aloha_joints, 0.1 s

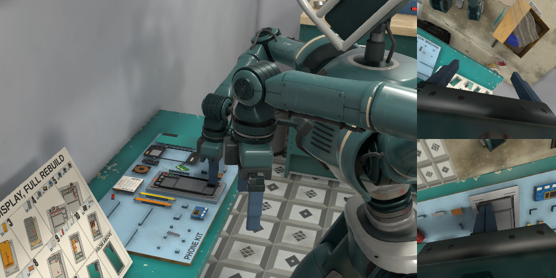R joints 74 75 -101 131 -110 73 -101, 307 -289 825, 0 1 -100, 34 94 0, 0. L joints -6 123 27 128 -53 84 -134, 307 282 1098, 0 0 -100, 0 100 0, 110. Torso joints 381. Base. Camera 456 1147 1625, -8 -90 -43, -100 7 4
[-0.103, 2.141, 0.463, 2.239, -0.927, 1.459, -2.344, 1.00, 1.293, 1.315, -1.756, 2.279, -1.927, 1.275, -1.769, 0.00, 0.381, 0.000, 0.000, 0.000]

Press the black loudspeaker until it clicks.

[-0.103, 2.141, 0.463, 2.239, -0.927, 1.459, -2.344, 1.00, 1.293, 1.315, -1.756, 2.279, -1.927, 1.275, -1.769, 0.00, 0.381, 0.000, 0.000, 0.000]
